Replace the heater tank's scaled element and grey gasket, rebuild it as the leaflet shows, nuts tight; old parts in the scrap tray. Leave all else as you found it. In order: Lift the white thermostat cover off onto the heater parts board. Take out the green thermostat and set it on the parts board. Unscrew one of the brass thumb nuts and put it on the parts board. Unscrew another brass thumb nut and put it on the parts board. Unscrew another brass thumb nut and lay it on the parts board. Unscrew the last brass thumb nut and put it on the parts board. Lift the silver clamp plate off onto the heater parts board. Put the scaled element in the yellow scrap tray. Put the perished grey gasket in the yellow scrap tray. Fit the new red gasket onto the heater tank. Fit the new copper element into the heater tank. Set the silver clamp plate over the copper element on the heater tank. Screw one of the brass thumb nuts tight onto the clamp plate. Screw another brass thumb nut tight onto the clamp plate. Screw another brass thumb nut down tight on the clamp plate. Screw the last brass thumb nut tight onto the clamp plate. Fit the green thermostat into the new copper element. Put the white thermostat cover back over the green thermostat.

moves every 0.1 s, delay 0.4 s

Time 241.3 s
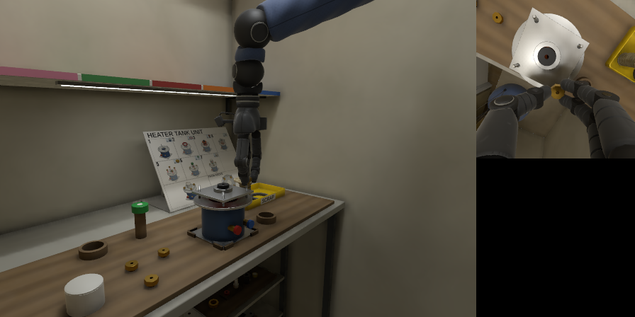C510 R507545430500600500529500596013t500482675i515517677m485517678e606413425

R500503498
R500503499
R500503499
R501502499
hold
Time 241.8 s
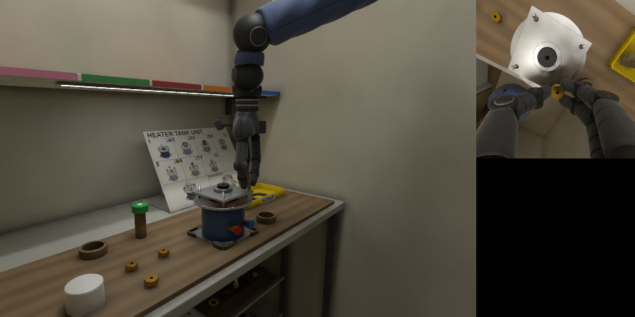C510 R507547430500600500529500596013t500482675i515517677m485517678e606414425

R500499499
hold
hold
R500499499500512500500e502516506
R499499499500532500500e506528511
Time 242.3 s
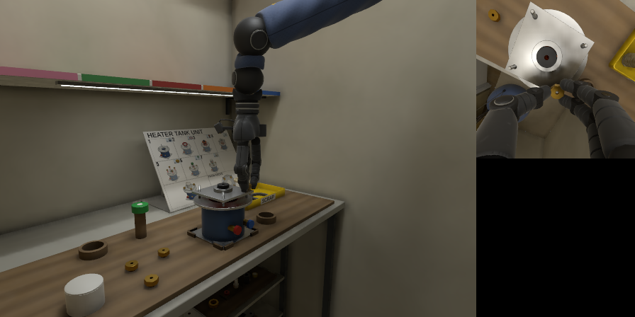C510 R507549430500600500529500596013t500481676i515516677m485516678e605415426

R500500500500545500500
R500500500500546500500
R499499499500544500500e501513504
R499499499500545500500e500507502
R500500500500546500500
R500499500500548500500
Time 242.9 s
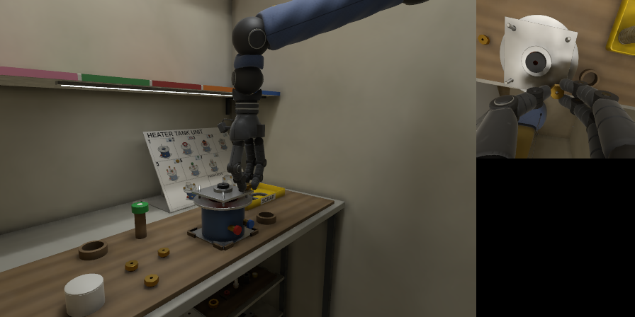C510 R507549430500600500564500577013t500481676i515516677m485516678e608423429

R500499500500548500500e502515504
R500500499500548500500
R500499499500548501500
R500499499500549501500e503514504
R500499499500549500500
